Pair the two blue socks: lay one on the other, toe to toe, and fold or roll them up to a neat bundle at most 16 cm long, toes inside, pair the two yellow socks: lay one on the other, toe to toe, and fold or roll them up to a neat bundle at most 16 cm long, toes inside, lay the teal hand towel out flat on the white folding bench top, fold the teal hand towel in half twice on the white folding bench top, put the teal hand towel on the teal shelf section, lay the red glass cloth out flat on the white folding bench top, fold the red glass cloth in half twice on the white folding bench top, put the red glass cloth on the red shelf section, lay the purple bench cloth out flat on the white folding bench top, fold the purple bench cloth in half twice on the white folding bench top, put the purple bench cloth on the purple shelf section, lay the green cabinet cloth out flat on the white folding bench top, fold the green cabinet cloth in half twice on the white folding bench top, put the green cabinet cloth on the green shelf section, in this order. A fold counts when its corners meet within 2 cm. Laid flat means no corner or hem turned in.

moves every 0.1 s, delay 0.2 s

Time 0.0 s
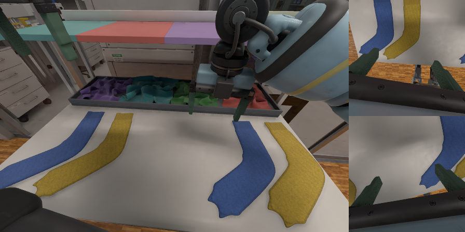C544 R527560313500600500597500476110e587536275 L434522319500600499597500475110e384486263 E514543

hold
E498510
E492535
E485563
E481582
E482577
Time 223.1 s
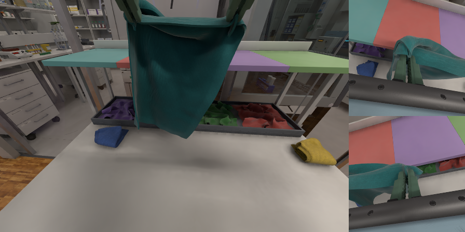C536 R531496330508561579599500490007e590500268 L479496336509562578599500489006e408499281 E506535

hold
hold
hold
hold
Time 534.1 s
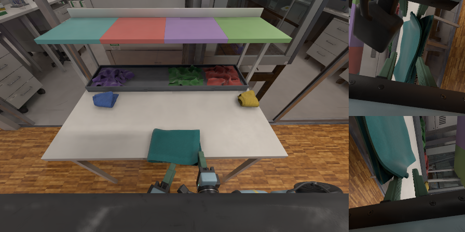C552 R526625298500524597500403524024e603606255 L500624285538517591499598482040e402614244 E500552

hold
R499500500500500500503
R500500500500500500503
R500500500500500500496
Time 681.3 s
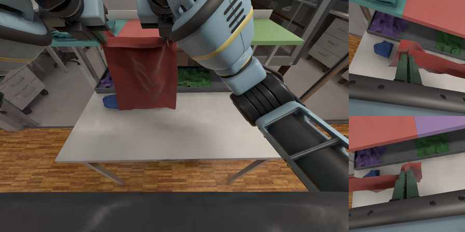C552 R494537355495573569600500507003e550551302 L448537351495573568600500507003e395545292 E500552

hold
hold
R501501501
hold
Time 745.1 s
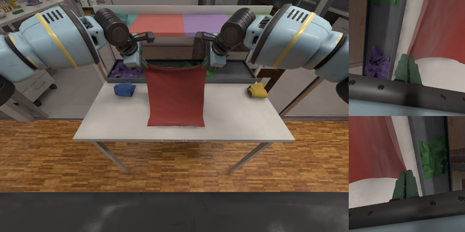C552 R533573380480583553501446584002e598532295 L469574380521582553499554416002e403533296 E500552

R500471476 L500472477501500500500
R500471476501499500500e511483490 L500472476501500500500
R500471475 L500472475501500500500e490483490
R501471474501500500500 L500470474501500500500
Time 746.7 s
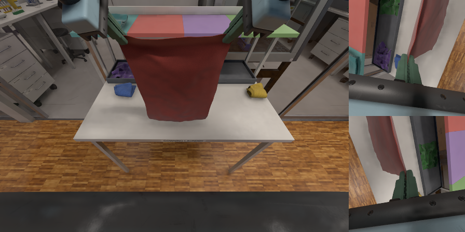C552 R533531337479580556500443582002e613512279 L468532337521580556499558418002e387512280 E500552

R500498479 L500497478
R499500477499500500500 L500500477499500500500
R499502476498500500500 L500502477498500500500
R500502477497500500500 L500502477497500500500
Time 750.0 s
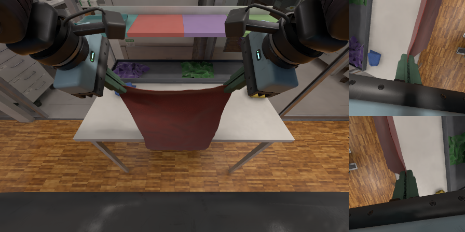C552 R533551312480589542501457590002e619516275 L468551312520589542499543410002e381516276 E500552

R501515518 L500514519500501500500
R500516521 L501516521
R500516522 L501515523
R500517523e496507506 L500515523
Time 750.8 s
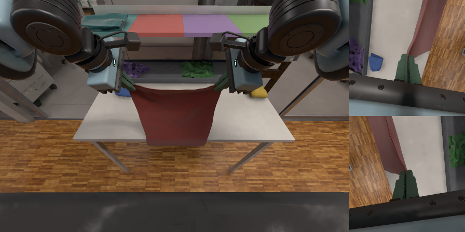C552 R533563328480589542501458591002e617522280 L469562328521589541499542409002e384523281 E500552

R500516534502500500500 L500516534502500500500
R500515534 L500515535
R500513532502500500500e490506509 L501513533502500500500e511506509
R499512531502500500500e489504508 L501512531502500500500e511505508
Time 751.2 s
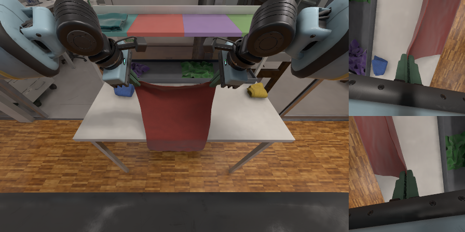C552 R533569341480588542500457590002e614527284 L469569342521588542498543410002e387527285 E500552

R500510530502500500500 L500510528502500500500e510506508
R500509529502500500500 L500509528502500500500e511506508
R501511529502500500500 L500511529502500500500e512508509
R500505530 L501505530503500500500e512504507
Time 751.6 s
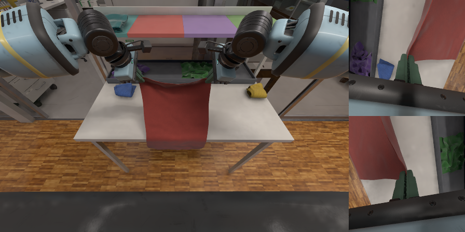C552 R533575355480587545500455589002e609531288 L469575356521587544498545411002e392531290 E500551

R501511529502500500500 L500511528502500500500
R500507529503500500500 L500508529503500500500
R500509527503500500500 L500509528503499500500
R500507527503500500500 L501507527
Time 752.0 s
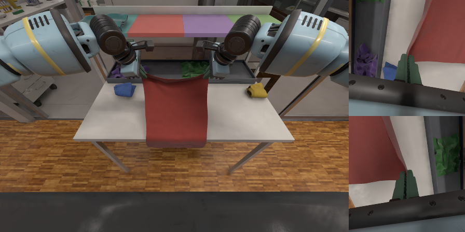C552 R533579368480586547500452588002e603534292 L469579369521586546498548412002e398534293 E500552

R500507524 L501506524502500500500
R500506522502500500500e487502506 L500506521503500500500
R500505519503500500500 L500505518
R500503515 L500503515502500500500
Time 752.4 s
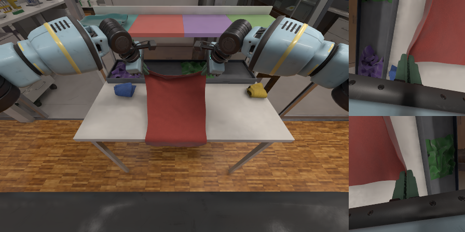C552 R533583379480585549500450587002e597537296 L470582380520585549498550414002e405537297 E500552

R500502511 L500501511
R500502506 L500502507
R500501503
R500500501501500500500 L500501501
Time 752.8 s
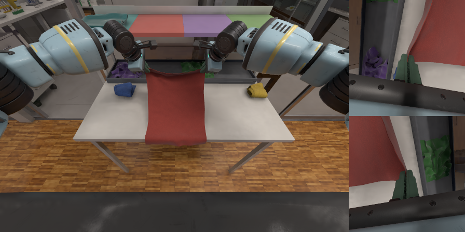C552 R533584386480583551500448585002e593538297 L470584387520583551498552415002e409539298 E500552

hold
hold
hold
hold
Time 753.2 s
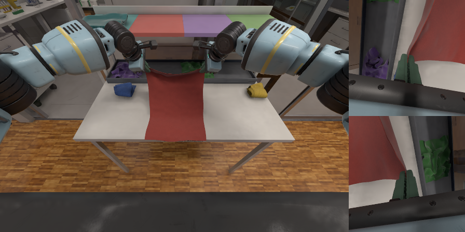C552 R533584387480583552500447585002e592538298 L470584388520583551498553415002e410539299 E500552

hold
hold
hold
hold
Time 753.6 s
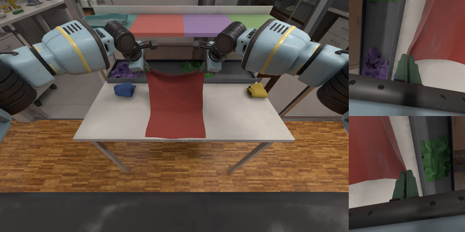C552 R533584387480583552500447585002e592538298 L470584388520583551498553415002e410539299 E500552

hold
L500500499e499496499
R500500497 L500500497
R501501494 L500500495
R501502490500501500500 L500502490
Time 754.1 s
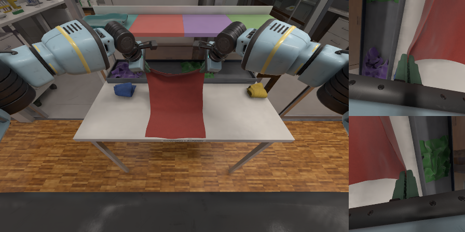C552 R533585387480583552500447585002e592538298 L470584387520583551498553415002e410539299 E500552

R501502486 L500503486
R500502482 L500503483
R501503480 L500503481500500499500
R500503480 L500504480
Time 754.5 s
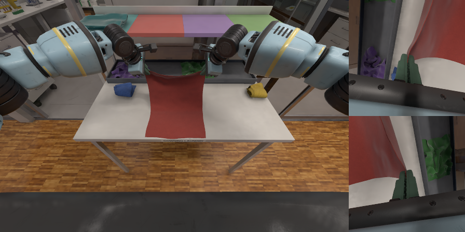C552 R534585382480583552501447585002e596538296 L469585383520583551499553415002e406538297 E500552

R500504481 L500506480500500500500
R500507480 L500508480
R500509480500500501500e512500493 L500510481501500500500
R501513479501500501500 L500513480
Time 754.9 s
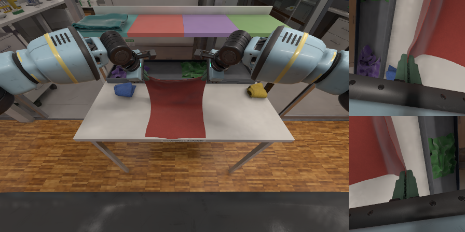C552 R534587373480583552501447585002e602538293 L470587374521583552499553415002e400539295 E500552

R500515479 L500516479501500500500
R500520478501500500500 L500519478502500500500
R499519479502500500500 L500518479e489506494
R499518480503500500500 L500518480502500500500e491506495
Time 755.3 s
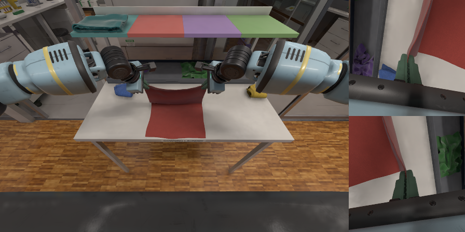C552 R534593364479582553501446584002e607540291 L469594365521582553499555416002e395541292 E500552

R500516482 L500517482502500500500e492508495
R500515484502500500500 L501515484503500500500e493509495
R500515485503500500500 L500515485503500500500e494509495
R500516484503500500500 L500516484503500500500
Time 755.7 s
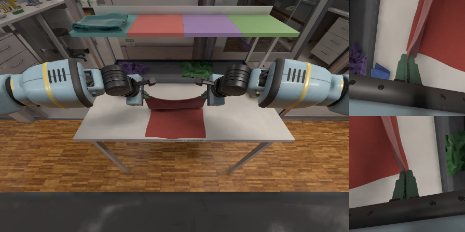C552 R534600356479580556501443582002e611544288 L469601357521580556499557418002e391544290 E500552

R500516484503500500500 L501515484503500500500
R500516484504500500500 L500516485503500500500
R500514485504500500500 L499515486504500500500
R500514486503500500500 L499514486504500500500
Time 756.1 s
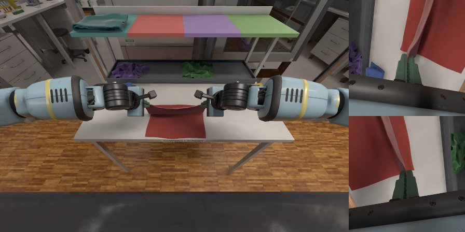C552 R534607349479578560501439579002e614549286 L470607350521577560499561421002e388549288 E500552

R500513488503500500500 L500513487503500500500
R500511490503500500500e502506498 L500511489503500500500
R500510491503500500500 L500510491503500500500
R500506494 L500506494
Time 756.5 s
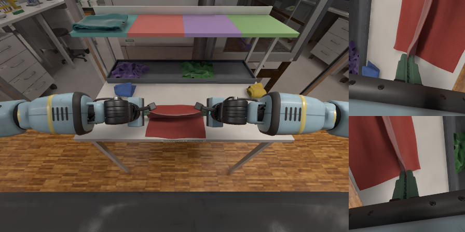C552 R534613343479575563501435576002e616554283 L469613344521574564499565424002e386554285 E500552

R500504496501500499500 L500504496501500500500
hold
R500501499
hold
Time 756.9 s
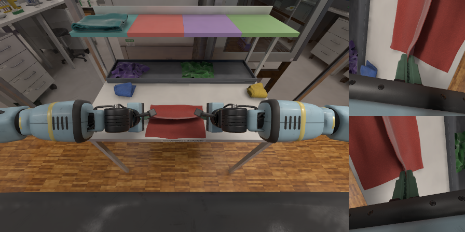C552 R533615341480573565501433575002e616555283 L469616342521573565499567426002e385557284 E500552

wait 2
R501502499501500501500 L500502498501500500500
R501505496502500501500 L500504496502500500500
R500509493504500500500 L500508493503500500500
R500511491505500500500 L500510491505500500500
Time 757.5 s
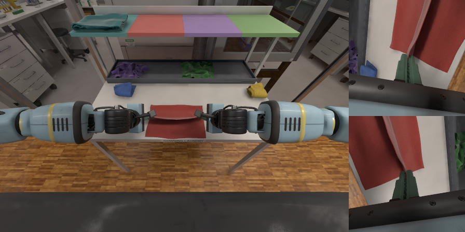C552 R534616340480572566501433574002e616556282 L469616341521572566499568426002e385557284 E500552

R501514489506500500500 L500512489506500500500e499511496
R501515488507500500500 L501513488506500500500
R501514488506500500500 L501513488506500500500
R501513490506500500500 L500512489505500500500
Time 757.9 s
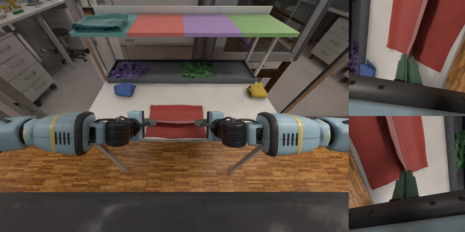C552 R534621336480567571501427569002e617561280 L469621337521567571499573431002e385561282 E500552

R501512491506500500500 L499512491505500500500
R500512492505500500500 L500511492505500500500
R500511493505500500500 L500511493506500500500
R500510493505500500500 L500510493506500500500
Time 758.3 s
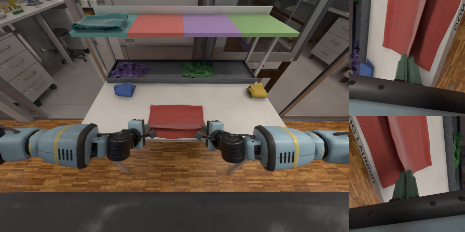C552 R534627332480561577501422562002e618568277 L469626333521562576499578437002e385567280 E500552

R500509493505500500500 L500510493505500500500
R500508494505500500500 L500508494504500500500
R500507496 L500506496503500500500
R500504497502500500500 L500504498502500500500
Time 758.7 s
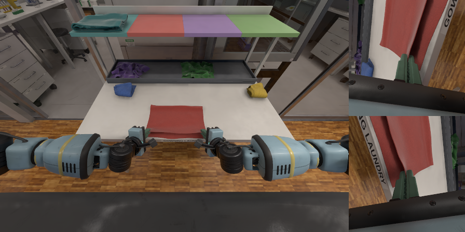C552 R534631329480555581501417556002e617573275 L469630330521556580499582443002e385573278 E500552

L500502499
hold
hold
hold
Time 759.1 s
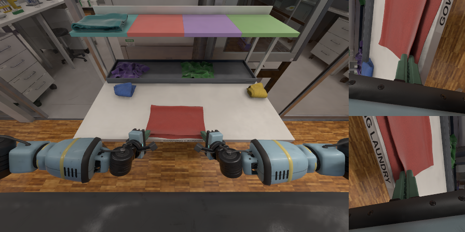C552 R534632328480553582501416554002e617575274 L469632329521554582499584445002e385575276 E500552

R500500501500500500515 L500499500500500500514
R500499501500500500509 L500499501500500500509
R500500500 L500499501
R500499501500500499505e499496503 L500499502501500500505
R501498501 L501498502
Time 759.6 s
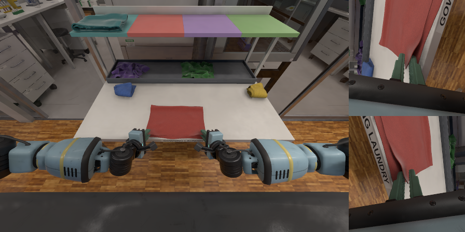C552 R534632328480553582501416554010e617575274 L469631329521554582499584445011e385575277 E500552

R501498501500500500507 L501498501500500500508
R501499499 L500499499
R500499497499500500503 L500499497
R500499495 L500499495
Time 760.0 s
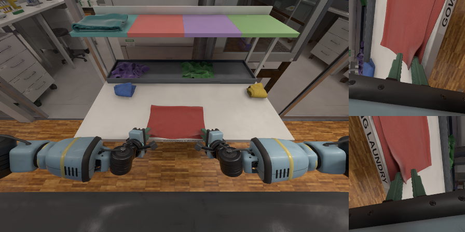C552 R535631328480553583500416554018e617574275 L470631330521553582499584446019e385575277 E500552

R500499494 L500499493500500500505
R500499492 L500499492
R500499492500500500505 L500499492
R500499492 L500498492e500498501
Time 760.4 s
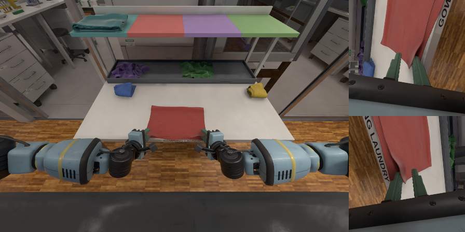C552 R534630326480553582500416555021e618574274 L470630327521553582499584446024e385575276 E500552

R500498492500500500504 L500498492500500500507
R500496492 L500495493499500500500
R500494492498500500505 L499494492498500501504
R500492493 L499493493498500500500
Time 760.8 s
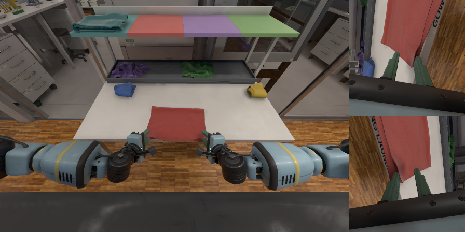C552 R534630323480553582500416555030e618575273 L470629324521553582499584445031e384575276 E500552

R500493495498500500500 L500494494498500500500
hold
R500499500 L500499500499500500500
L500500500
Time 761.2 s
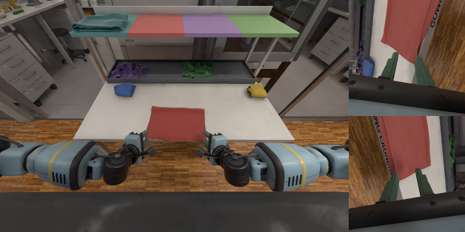C552 R534627320480556581500418557035e619574273 L469627321521556580499582443035e383574276 E500552

hold
hold
hold
R500498500498500499508 L500498500498500500508
R500496501495500499516 L500496500496499501516
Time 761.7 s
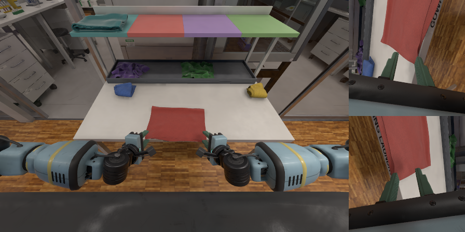C552 R534627320480556581500418557035e619573273 L469627321521556580499582443035e383574276 E500552

R500493502492501499500 L500494501493498501500
R501492503489502499507 L500493500489497501508
R500490504487502498500e496480513 L500492499486497502500
R500490504485502498508e495478514 L501492499485498503508
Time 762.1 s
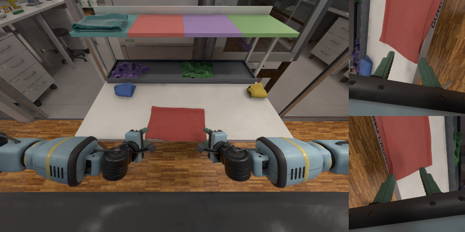C552 R535625320481563575500423564057e619571274 L469625321519563576499577436058e383572277 E500552

R500492503484502497500e494480512 L501492499485498503500
R500494503484502497507e493482511 L500494499485498502507
R501497503485503497500 L501497498485499502500
R501501503485503497507 L501501498485500503506
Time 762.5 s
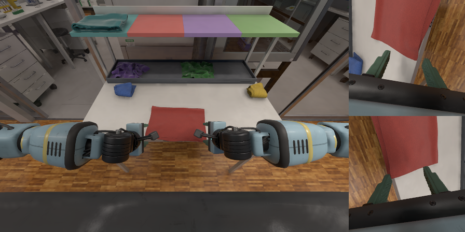C552 R535621322486578560500439579072e618563279 L470621321513578561499562421073e385565282 E500552

R500502504485503497500 L502502499485500503500
R501503504484503497506 L502503499484500503507
R501504504483504496500 L502504499483501503500
R501504504482504496507 L501504499483501503506
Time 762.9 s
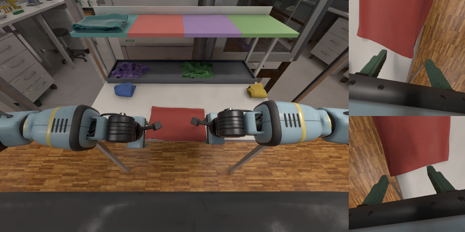C552 R535621324492591542501458591086e614558284 L470622320510590542497542409086e388560285 E500552

R500503505482504496500 L502504498483501503500e512492510
R500504505484503496506 L502503499484502503507
R500504504486503497500 L502503499485502502500
R500502503488503497507 L501502499487501502506
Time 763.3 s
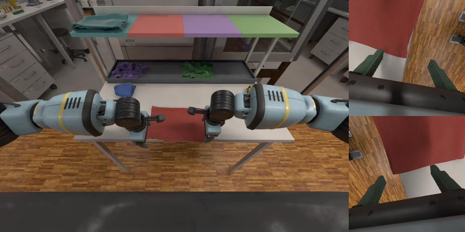C552 R535623326499599517505483598099e608555289 L471623319506598518495518402099e393557289 E500552

R500501502491502498500 L501501499491500502500
R500501501494501498500 L501501500495500501500
Re496497503
hold
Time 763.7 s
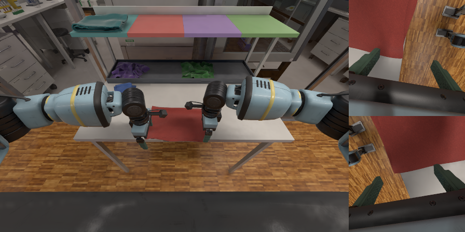C552 R535624327503600501508499600106e602556292 L471624319503600501493501400106e397557292 E500552

hold
hold
hold
hold
B505500500
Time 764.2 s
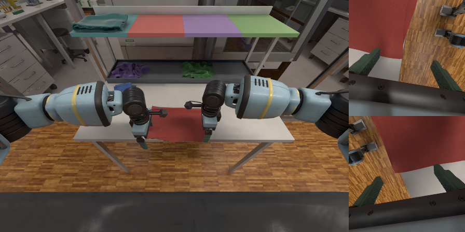C552 R535624327504600500508500600106e601555293 L472624319503600500493501400106e398557292 E500552

B517500500
B532500500
B544500500
B546500500
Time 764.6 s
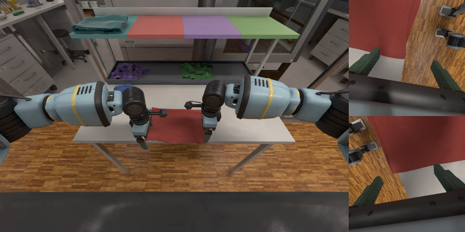C552 R535624327504600500508499600106e601555293 L472624320503600501493501400106e398557292 E500551

R500501501 B539499500
B523499500
hold
L500498496500501500500
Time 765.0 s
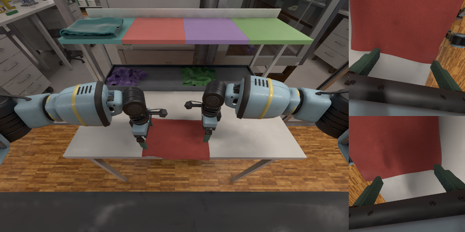C552 R535624326504600499508500600106e601554290 L472625319503600500493500400106e398557289 E500552

hold
hold
hold
hold
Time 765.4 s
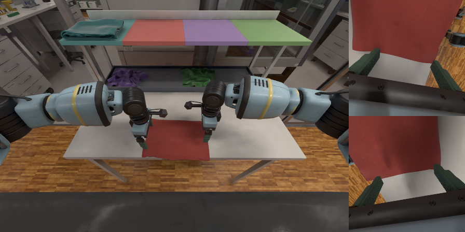C552 R535624327504600500508500600106e601555293 L472624319503600500492500400106e398557293 E500552

hold
R500502500 L500502499
R500505500 L500505500
R500509500 L499509500
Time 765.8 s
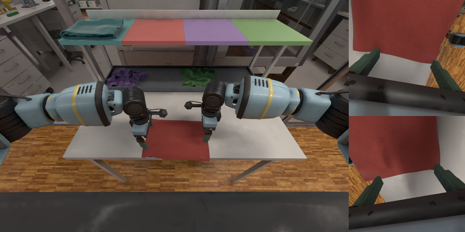C552 R535624327504600500508500600106e601555293 L471624319503600500492500400106e398557292 E500552

R500512500 L499512500
R500515499 L499514499
R500515499 L499515499
R500515500 L499514500
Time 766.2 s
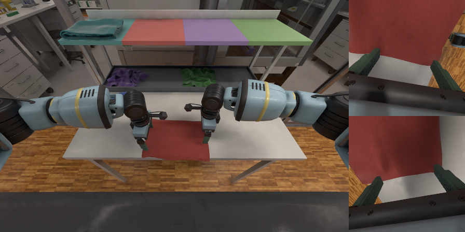C552 R535628327504600500508500600106e601557293 L471629319503600500492500400106e398559292 E500552

R500513500 L500513499
R500511499 L500510499
R500507500 L499507500
hold
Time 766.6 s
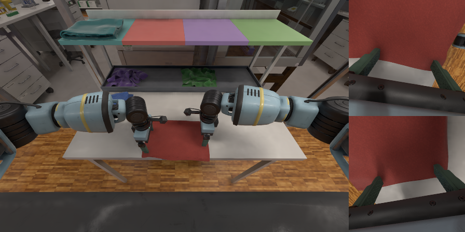C552 R535634326504600499508500600106e600560292 L471634319503600500492500400106e398562291 E500552

hold
L500503500500500501500
R499502503 L500503501500499501500
R499503507500498500500 L501504501500497500500
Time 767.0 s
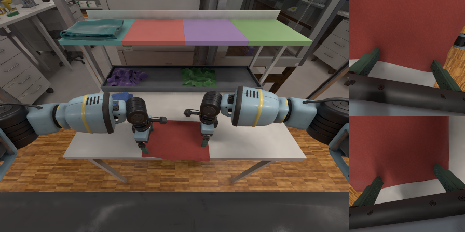C552 R535635327504600500508500600106e600561292 L471635319503600500492500400106e398563291 E500552

R498504510500496499500 L501505501500495499500
R499503512500495499500 L501505501500495499500
R499503513500495499500 L500505501500495499500
R499503514500495499500 L501505500500494499500
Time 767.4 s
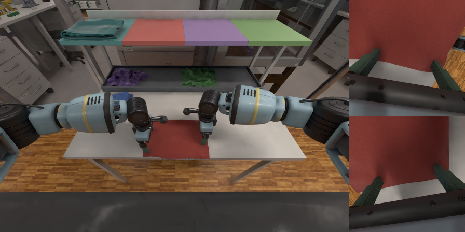C552 R534635330504600500504500600106e598561294 L471635319503600500497500400106e399563292 E500552

R499503514500494498500 L501505500500493499500
R499503515500493498500 L501505500500493499500
R499503516500493499500 L501505500500493499500
R498503516500493499500 L502505500500493498500
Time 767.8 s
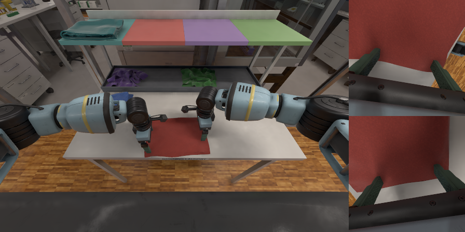C552 R534635335506600500496500600106e594561295 L472635320505600500505500400106e399564291 E500552

R498503516500493498500e487497506 L502504500500492498500
R497503516500493498500e485497506 L502504499500492499500e499501499
R497503516501493498500 L503504499500492499500e500500499
R497503516501492498500 L504504499500492498500e500502499
